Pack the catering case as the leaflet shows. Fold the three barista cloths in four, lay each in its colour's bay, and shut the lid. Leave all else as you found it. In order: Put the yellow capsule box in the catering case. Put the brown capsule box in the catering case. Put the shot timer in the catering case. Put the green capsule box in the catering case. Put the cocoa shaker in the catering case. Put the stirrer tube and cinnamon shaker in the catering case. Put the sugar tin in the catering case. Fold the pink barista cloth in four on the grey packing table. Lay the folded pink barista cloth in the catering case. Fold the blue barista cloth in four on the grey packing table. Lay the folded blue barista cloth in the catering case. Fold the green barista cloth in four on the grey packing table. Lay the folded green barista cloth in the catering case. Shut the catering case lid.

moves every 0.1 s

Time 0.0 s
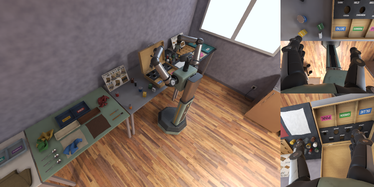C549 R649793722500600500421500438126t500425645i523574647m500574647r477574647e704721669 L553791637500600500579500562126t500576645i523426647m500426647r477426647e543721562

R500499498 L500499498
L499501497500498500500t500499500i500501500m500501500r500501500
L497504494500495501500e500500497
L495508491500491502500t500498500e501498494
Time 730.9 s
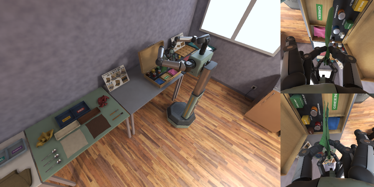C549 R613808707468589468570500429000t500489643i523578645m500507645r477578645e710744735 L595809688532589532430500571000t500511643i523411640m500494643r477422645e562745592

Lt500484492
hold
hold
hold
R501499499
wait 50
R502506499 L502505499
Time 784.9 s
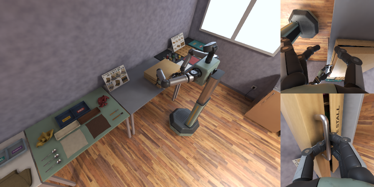C549 R639872665454573551549568446000t500496643i523498645m500507648r477499644e695768683 L573843586518597516433500574039t500529645i523401632m500473647r477397629e571754504

hold
hold
R505502495
R506504495e504508500
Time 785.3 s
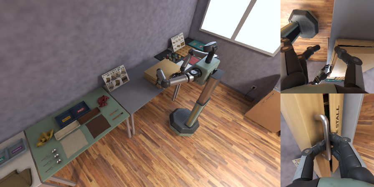C549 R639872665454573551549568446000t500496643i523498645m500507648r477498644e695768683 L573843586518597516433500574039t500529645i523401632m500473647r477397629e571754504

R506505496500500499500e506511501
R506507496e505510500
R506507495e501506498
R506508495e499504497
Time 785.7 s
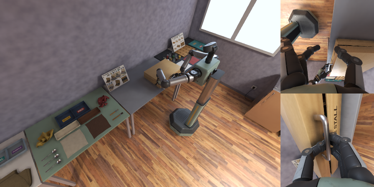C549 R639875665454573551549568446000t500496643i523498645m500507648r477498644e697771683 L573843586518597516433500574039t500529645i523401632m500473647r477397629e571754504

R506507495e498503497
R506506495e498503498
R506505495e498502498
R506504496e498501498
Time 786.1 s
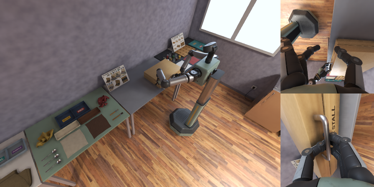C549 R639877664454573551548569446000t500496643i523498645m500507648r477498644e696772683 L573843586518597516433500574039t500529645i523401632m500473647r477397629e571754504

R506504495e498502498
R506504495e499503498
Re499501498
hold
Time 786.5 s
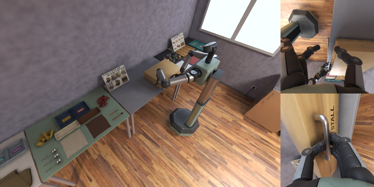C549 R639878664454573551548569446000t500496643i523498645m500507648r477498644e695772682 L573843586518597516433500574039t500529645i523401632m500473647r477397629e571754504

hold
hold
R508501494
R508504493500499500500t500513493i500496498m500487495r500497498
R509504493t500505498i500499499m500495498r500499499
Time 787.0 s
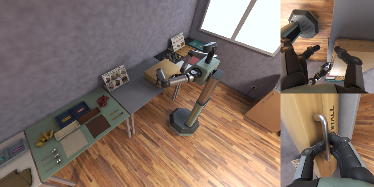C549 R639878664453572551548569446000t500495644i523496644m500507648r477497644e695772682 L573843586518597516433500574039t500529645i523401632m500473647r477397629e571754504

Rt500500499i500501500m500501500r500501500
R509502494t500501499i500502500r500502500
R509502495r500501500
R509501495500500499500t500504498i500501500
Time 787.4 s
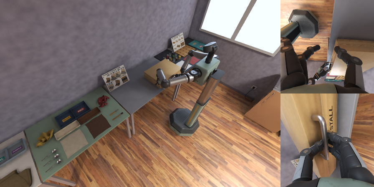C549 R640878664453572551548569446000t500490645i523499644m500508648r477499644e695772682 L573843586518597517433500574039t500529645i523401632m500473647r477397629e571754504

R509499494t500503498i500502500m500502500r500502500
R509497493t500500498i500507501m500506500r500507501
R509495492t500504497i500507501m500502499
R509491492t500502497i500510500m500504499r500508500
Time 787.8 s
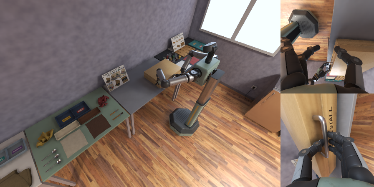C549 R641876662454572551548569446009t500485646i523508647m500511648r477508646e697774683 L573843586518597516433500574039t500529645i523401632m500473647r477397629e571754504

R510488492m500501499r500505500 Lt500502500m500498500
R512484489t500501497i500508499m500503499r500507499 Lt500505500m500495500
R512483488t500499498i500505500r500505500 Lt500502500m500499500
R509486492499500499500t500493501i500505501m500505500r500506501 Lt500504500m500496500
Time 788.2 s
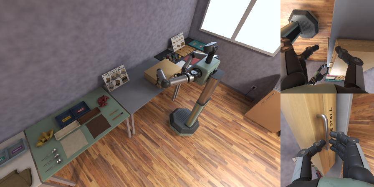C549 R645869658454573550549568446010t500486643i523516646m500513647r477515646e703779684 L573843586518597517433500574044t500532645i523401632m500470647r477397629e571754504

R507489496499500498500i500501501m500503500r500502501 Lt500501500m500499500
R507488495498500498500t500491502i500504501m500506500r500504501e495496498 Lt500505500m500495500
R509484494498500498500t500495501i500502500m500503500r500502500e471465496 Lt500501500m500499500
R511481496498501497500t500493501i500505500m500506500r500505500e465452496 Lt500505500m500496500
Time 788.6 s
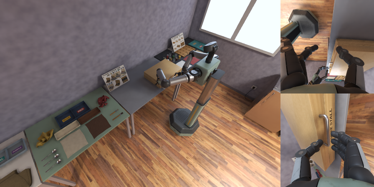C549 R648863656455576548551565444022t500479645i523519647m500518647r477519647e699775683 L573843586518597516433500574050t500534645i523401632m500467647r477397629e571754504

R512482498498501497500t500497500i500502500m500502500r500501500e477460498 Lt500502500m500499500
R512483497497501497500t500495500i500504500m500504500r500504500e488469500 Lt500505500m500495500
R511482497497500497500t500498500i500502500m500501500r500502500e492469500 Lt500501500m500499500
R510481497497500497500t500495500i500505500m500505500r500505500e493467499 Lt500504500m500496500
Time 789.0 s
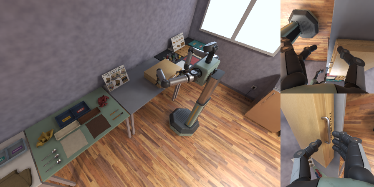C549 R652855655459579545553561441030t500475645i523522647m500522647r477522647e692759683 L573843586518597516433500574056t500537645i523401632m500464647r477397629e571754504

R509481495497500497500t500498500i500502500m500502500r500502500e493467498 Lt500502500m500499500
R508480494497500497500t500495500i500505500m500505500r500505500e495466497 Lt500505500m500495500
R508480495497500497500t500498500i500501500m500502500r500502500e496464496 Lt500501500m500499500
R510483495497500497500t500495500i500505500m500505500r500505500e499466496 Lt500504500m500496500
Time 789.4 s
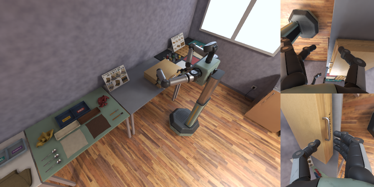C549 R656847653462583541556556439037t500471645i523526647m500526647r477526647e689744681 L573843586518597517433500574061t500540645i523401632m500461647r477397629e571754504

R510484495497500497500t500498500i500502500m500502500r500501500e501468496 Lt500502500m500499500
R509484495497500497500t500495500i500505500m500505500r500504500e503471496 Lt500505500m500495500
R508486496498500498500t500498500i500501500m500501500r500501500e505477498 Lt500507500m500493500
R507489497498500498500t500495500i500504500m500504500r500505500e506485500 Lt500510500m500490500
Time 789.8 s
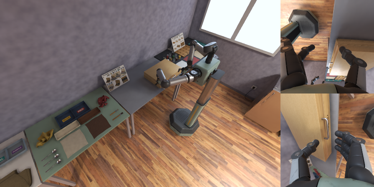C549 R659841652465586538558552437044t500468645i523529647m500529647r477529647e689732679 L573843586518597516433500574071t500545645i523401632m500456647r477397629e571754504

R504492498t500493500i500507500m500507500r500507500 Lt500512500m500488500
Rt500490500i500510500m500510500r500510500 Lt500513500m500488500
R502499500t500488500i500512500m500512500r500512500 Lt500513500m500488500
Rt500487500i500512500m500512500r500512500 Lt500515500m500488500
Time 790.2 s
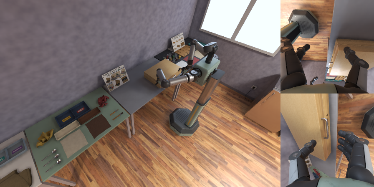C549 R660840651466586537558550436064t500458645i523539647m500539647r477539647e690729679 L573843586518597516433500574099t500559645i523401632m500442647r477397629e571754504

Rt500487500i500512500m500512500r500512500 Lm500488500
Rt500487500i500512500m500512500r500512500 Lt500513500m500488500
Rt500487499i500512499m500512499r500512499 Lm500490499
R501500500t500486499i500512499m500512499r500512499
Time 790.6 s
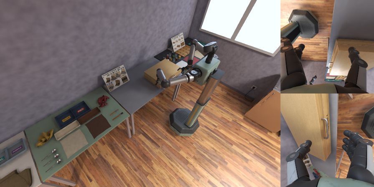C549 R660840651466586537558550436092t500444645i523553647m500553647r477553647e690729679 L573843586518597517433500574126t500572645i523401632m500428647r477397629e571754504

R499501501t500487499i500512499m500512499r500512499 Lt500505500m500497500
R499501502t500489501i500512500m500512500r500512500
Rt500487500i500510500m500510500r500510500
Rt500491501i500508501m500511500r500508501
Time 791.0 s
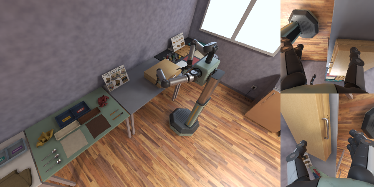C549 R659840652466586537558550436120t500430645i523567646m500567647r477567647e691730679 L573843586518597517433500574126t500576645i523401632m500426647r477397629e571754504

R502500499t500495500i500507500r500507500
Rt500496500i500505500m500505500r500506500
Ri500503500
hold
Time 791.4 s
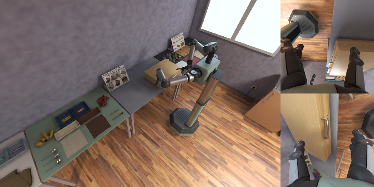C549 R659841652466586537558550436126t500425645i523574646m500574646r477574646e691730679 L573843586518597517433500574126t500576645i523401632m500426647r477397629e571754504

hold
hold
hold
hold
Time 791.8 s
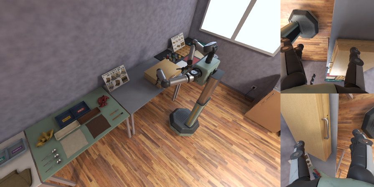C549 R659841652466586537558550436126t500424645i523574647m500574647r477574647e691730679 L573843586518597517433500574126t500576645i523401632m500426647r477397629e571754504

hold
hold
hold
hold
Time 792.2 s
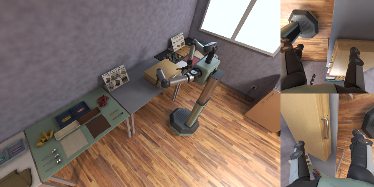C549 R659841652466586537558550436126t500424645i523574647m500574647r477574647e691730679 L573843586518597517433500574126t500576645i523401632m500426647r477397629e571754504

done
